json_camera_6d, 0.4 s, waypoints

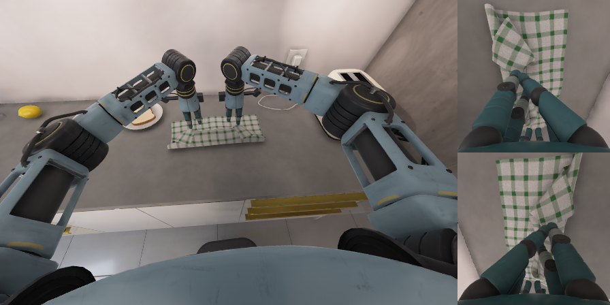R 16 -152 620, -2 41 91, 14 91 -40, 0, tips 18 19 129, 19 29 141, -19 11 140, -19 -11 140. L -137 -139 611, -2 41 91, -9 -91 40, 0, tips 18 -18 130, 19 -29 141, -19 -12 140, -19 10 139. Base. Camera 539, 0 -56 -83
{"right": {"position": [0.016, -0.152, 0.620], "rotation": [0.990, -0.116, 0.076, 0.136, 0.906, -0.400], "gripper": 0.000, "thumb": [0.018, 0.019, 0.129], "index": [0.019, 0.029, 0.141], "middle": [-0.019, 0.011, 0.140], "ring": [-0.019, -0.011, 0.140]}, "left": {"position": [-0.137, -0.139, 0.611], "rotation": [-0.996, 0.077, -0.054, -0.092, -0.910, 0.404], "gripper": 0.000, "thumb": [0.018, -0.018, 0.130], "index": [0.019, -0.029, 0.141], "middle": [-0.019, -0.012, 0.140], "ring": [-0.019, 0.010, 0.139]}, "base": [0.000, 0.000, 0.000]}

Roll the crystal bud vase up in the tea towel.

{"right": {"position": [0.012, -0.149, 0.608], "rotation": [0.984, -0.148, 0.102, 0.160, 0.980, -0.115], "gripper": 0.000, "thumb": [0.018, 0.036, 0.117], "index": [0.019, 0.012, 0.140], "middle": [-0.019, 0.010, 0.139], "ring": [-0.019, -0.012, 0.140]}, "left": {"position": [-0.130, -0.135, 0.598], "rotation": [-0.998, 0.045, -0.035, -0.049, -0.992, 0.116], "gripper": 0.000, "thumb": [0.018, -0.034, 0.119], "index": [0.019, -0.012, 0.140], "middle": [-0.019, -0.012, 0.140], "ring": [-0.019, 0.010, 0.139]}, "base": [0.000, 0.000, 0.000]}
